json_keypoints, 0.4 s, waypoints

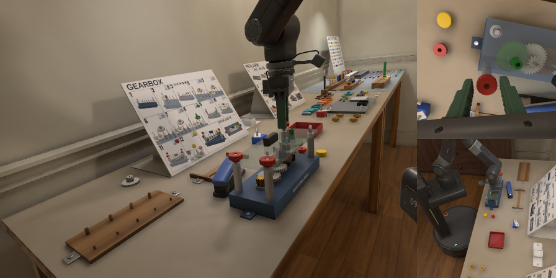R 337 -336 119, 0 0 -100, 29 96 0, 36. Base. Camera 437 336 287, 14 -95 -28, -99 -11 -12
{"arm": {"points": [336.4, -336.0, 239.3, 328.5, -362.7, 119.3, 344.8, -309.5, 119.3]}, "base": [0.0, 0.0, 0.000]}

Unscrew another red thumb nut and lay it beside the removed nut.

{"arm": {"points": [336.5, -336.0, 239.3, 309.9, -344.4, 119.3, 363.0, -327.8, 119.3]}}
